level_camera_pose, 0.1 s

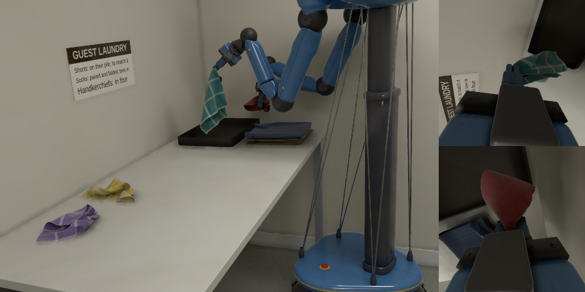R 190 461 2456, -21 97 12, 51 1 86, 19. L -28 216 2159, -67 59 45, 57 80 -19, 2. Base. Camera 601, -2 27 96, 100 8 0
R548615864479597512551501586019 L493554790433559545557580481002 B500500500

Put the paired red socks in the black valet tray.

R539618867479597511547500588015 L493554790433559545557580481000
